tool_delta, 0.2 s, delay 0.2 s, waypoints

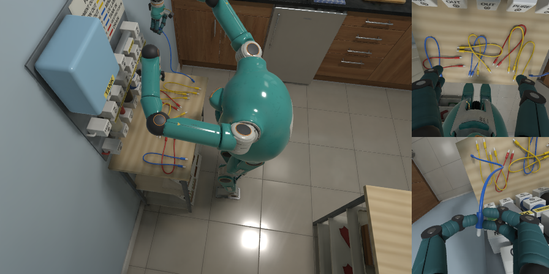R -230 890 1108, -6 100 2, -41 0 -91, 6, tips 0 -13 130, 12 12 131, -12 9 131. L -226 992 805, -1 100 0, 15 0 99, 126, tips 0 75 145, 12 -74 147, -12 -74 147. Base. Camera 2109, 0 88 48, 100 0 0

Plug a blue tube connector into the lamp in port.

R494513499499499486494t500512491i500492495m500490495 L500499503500500500500 B500499500
